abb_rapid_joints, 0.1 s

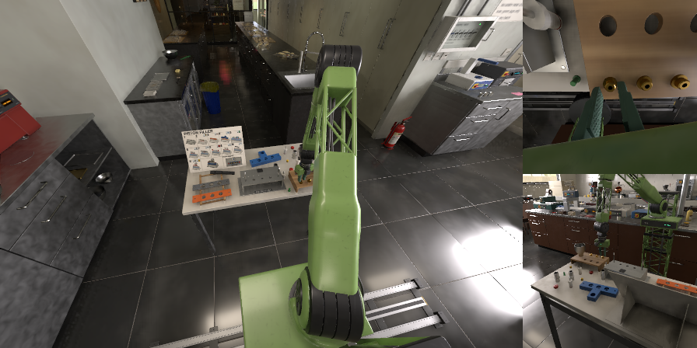R joints 19 54 117 -1 9 -33, 724 -228 77, 0 0 -100, 26 -97 0, 25. Torso joints 816. Base. Camera 18 180 938, 68 -13 -72, -19 -98 0
MoveAbsJ [19.0,53.8,117.2,-0.6,9.0,-33.4], vmax, fine, tool0;
g_MoveTo 25.5;
Set_torso [815.7];
Set_base [0.0,0.0,0.0];

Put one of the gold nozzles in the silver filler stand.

MoveAbsJ [19.0,54.9,117.1,-0.6,7.9,-33.4], vmax, fine, tool0;
